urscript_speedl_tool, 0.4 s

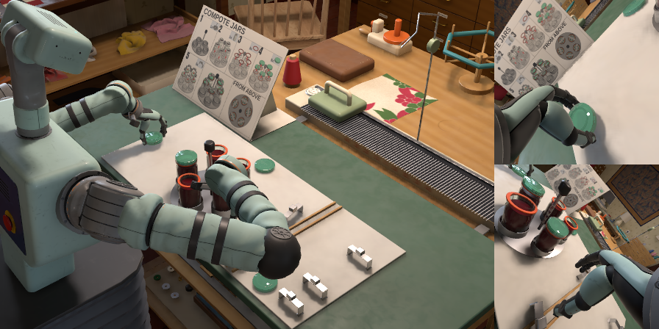R -25 1072 1257, 0 100 1, 43 -1 90, 72, tips 12 -3 104, 18 82 105, 3 82 105. L -293 1157 1695, 0 100 0, -73 0 -68, 52, tips 13 -7 104, 18 -71 105, 4 -73 105. Base. Camera 1195, -1 60 80, 100 1 0

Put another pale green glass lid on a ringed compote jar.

speedl(in_tool([-0.154, -0.136, 0.086, -0.01, 0.00, 0.51]), a=5) # right
rq_move(26) # right
set_thumb([0.000, 0.000, 0.000]) # right
set_index([0.000, 0.000, 0.000]) # right
set_middle([0.000, 0.000, 0.000]) # right
speedl(in_tool([0.179, -0.024, -0.110, 0.00, 0.00, 0.45]), a=5) # left
rq_move(138) # left
set_thumb([0.000, 0.000, 0.000]) # left
set_index([0.000, 0.000, 0.000]) # left
set_middle([0.000, 0.000, 0.000]) # left
set_base([0.000, 0.000, 0.000])
